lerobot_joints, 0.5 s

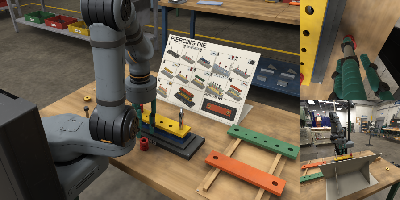R joints 68 -85 -1 143 -12 44 35, 312 -90 86, 1 0 -100, -50 -87 0, 42. Torso joints 759. Base. Camera -294 -560 686, 69 50 -53, 57 -82 -3
{"j1.pos": 68.3, "j2.pos": -84.7, "j3.pos": -1.0, "j4.pos": 143.3, "j5.pos": -11.5, "j6.pos": 43.6, "j7.pos": 35.3, "grip.pos": 33, "t1.pos": 759.1, "forward.pos": 0.0, "left.pos": 0.0, "turn_left.pos": 0.0}

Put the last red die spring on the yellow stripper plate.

{"j1.pos": 84.3, "j2.pos": -100.1, "j3.pos": 15.5, "j4.pos": 139.4, "j5.pos": -7.7, "j6.pos": 28.6, "j7.pos": 39.0, "grip.pos": 33, "t1.pos": 760.5, "forward.pos": 0.0, "left.pos": 0.0, "turn_left.pos": 0.0}
